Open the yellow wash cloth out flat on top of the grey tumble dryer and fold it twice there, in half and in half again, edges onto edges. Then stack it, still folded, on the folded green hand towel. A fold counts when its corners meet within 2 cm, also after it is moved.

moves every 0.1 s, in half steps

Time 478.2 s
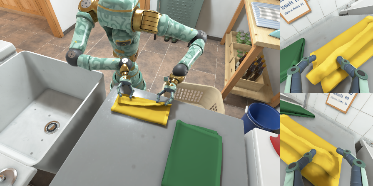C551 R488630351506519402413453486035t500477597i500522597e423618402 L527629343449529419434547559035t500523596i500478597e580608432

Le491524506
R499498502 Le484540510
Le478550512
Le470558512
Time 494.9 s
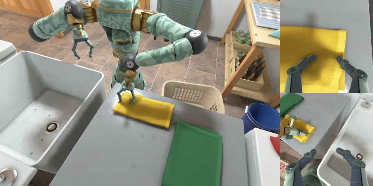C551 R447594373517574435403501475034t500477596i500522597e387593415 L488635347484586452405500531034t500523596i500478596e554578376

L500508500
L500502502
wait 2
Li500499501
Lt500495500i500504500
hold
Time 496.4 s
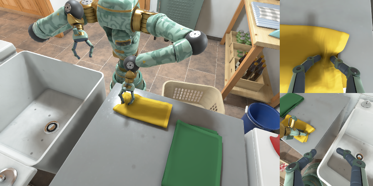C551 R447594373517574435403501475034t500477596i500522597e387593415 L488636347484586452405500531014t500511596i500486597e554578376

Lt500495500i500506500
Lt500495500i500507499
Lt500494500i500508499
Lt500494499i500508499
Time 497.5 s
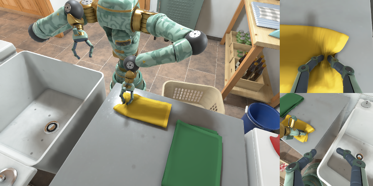C551 R447594373517574435403501475034t500477596i500522597e387593415 L488635347484586452405500531003t500506598i500492598e554578376

L504486501500500502500
L512468499501500506500e518482516
L523450494501500512500e533470531
L534440489502498518500e546482544
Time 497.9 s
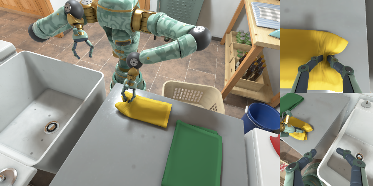C551 R447594373518574435403501475034t500477596i500522597e387593415 L490629346480586453405495531003t500505598i500492598e558575380

L544440487504498526500
L552450485506500532500
L553462482507500535500
L551476483508498539500
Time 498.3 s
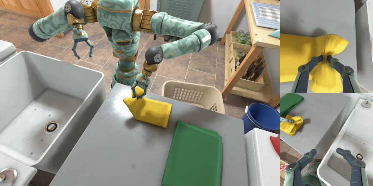C551 R447594373517574435403501475034t500477596i500522597e387593415 L501618342461581457409471530003t500506598i500492598e572580394

L549490483508498539500
L548502486508498541500
L546512486508496541500
L544520487508496539500
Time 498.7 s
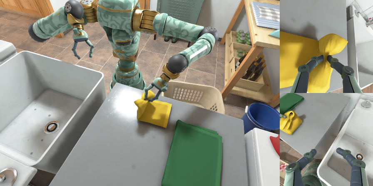C551 R447594373517574435403501475034t500477596i500522597e387593415 L512618338438567460422442525002t500506598i500492597e578590405

L540526488507496537500
L534530489506498533500
L527532493505498528500
L519528495503498522500
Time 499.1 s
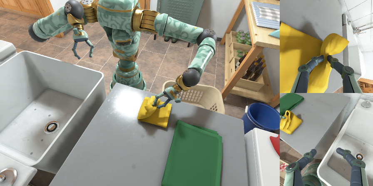C551 R447594373517574435403501475034t500477596i500522597e387593415 L520625335423551461439423520002t500506598i500493597e579594409

L514520499501498514500
L508510500501498506500
L502502501500500502500
hold
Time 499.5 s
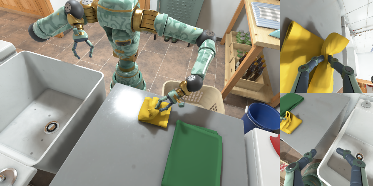C551 R447594373517574435403501475034t500477596i500522597e387593415 L522628334420546461444419518002t500506598i500493597e579595409

hold
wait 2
L497496505
hold
hold
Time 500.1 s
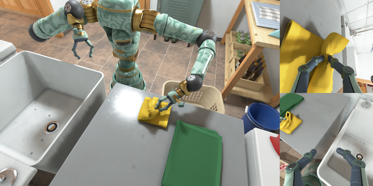C551 R447594373517574435403501475034t500477596i500522597e387593415 L522628335420546461444419518002t500506598i500493597e579595409

L499498504
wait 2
L501498504502500508500
L504498501506500515500
L506496500507500521500e498512499
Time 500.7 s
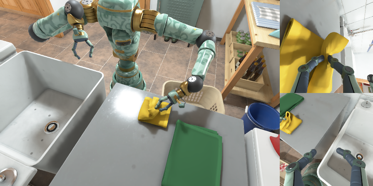C551 R447594373517574435403501475034t500477596i500522597e387593415 L522628335418543462449416516002t500506598i500493597e579595409

L508496500509500527500e496524499
L508496500506500525500e496522499
L504498501504500517500e496518499
hold
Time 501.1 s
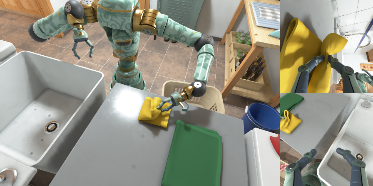C551 R447594373517574435403501475034t500477596i500522597e387593415 L524628334412530464464407512002t500506598i500493597e578600409

L499496504500500502500
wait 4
L501498504
hold
hold
hold
Lt500488493i500515492
Lt500501498i500502498
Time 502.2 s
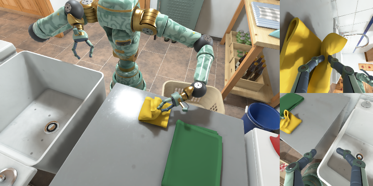C551 R447594373517574435403501475034t500477596i500522597e387593415 L524628334411529464465407512002t500506598i500493597e578601409

Lt500516499i500486500
Lt500520499i500481500
Lt500518499i500481500
Lt500509499i500489499
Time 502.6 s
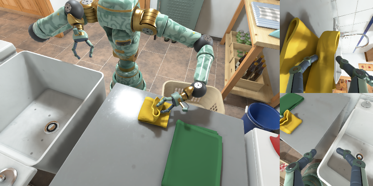C551 R447594373517574435403501475034t500477596i500522597e387593415 L524628334411529464465407512036t500524597i500478597e578601409

Lt500502500i500496500
hold
L503494503
L511490501
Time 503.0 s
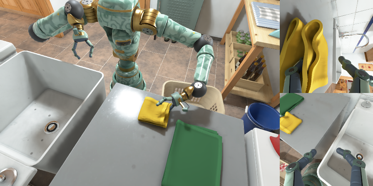C551 R447594373517574435403501475034t500477596i500522597e387593415 L524628334411529464465407512042t500527597i500473597e578601409

L519484501500500498500e499508504
L527474501499500496500e500510508
L527468508497502486500e502504510
L518468516493502471500e506496515
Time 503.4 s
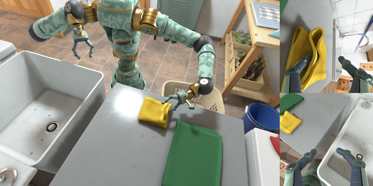C551 R447594373517574435403501475034t500477596i500522597e386593415 L529623334413533464460409513042t500526597i500473597e578602411

L506468525489504457500
L498468533487504448500
L492470535485504442500
L490474533485504440500
